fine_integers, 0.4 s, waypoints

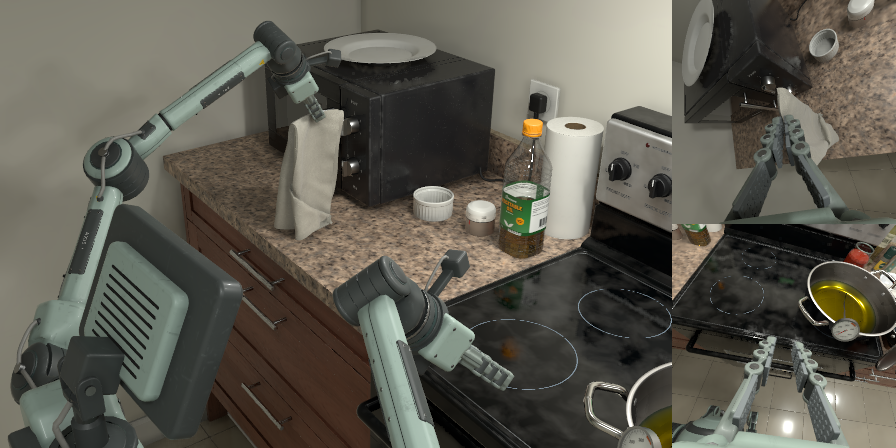R 495 -209 196, 71 0 -70, 0 -100 0, 26. L 710 521 268, 56 39 -73, -5 -86 -50, 3. Camera -81 -768 804, 48 74 -46, 84 -55 -2
49522,-20911,19562,28980,-62,12083,2594,71008,52150,26794,-25300,2736,-7551,345

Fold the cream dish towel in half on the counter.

49546,-20908,19534,28987,-65,12081,2594,70718,45899,21195,-24842,2828,-7474,556
